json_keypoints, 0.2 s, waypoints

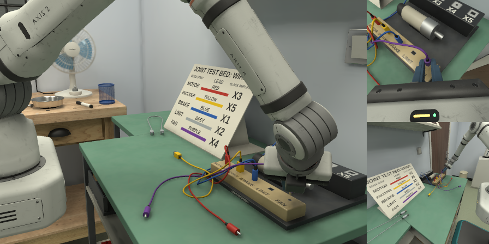R 589 -270 82, 48 51 -72, 73 -68 1, 12. Base. Camera 124 -710 372, 43 87 -26, 90 -44 1
{"arm": {"points": [531.5, -330.9, 168.0, 577.1, -259.0, 81.9, 600.8, -280.9, 82.2]}, "base": [0.0, 0.0, 0.000]}

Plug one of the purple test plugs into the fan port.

{"arm": {"points": [530.6, -332.2, 160.9, 581.0, -263.8, 75.6, 595.7, -277.4, 75.7]}, "base": [0.1, 0.0, 0.000]}
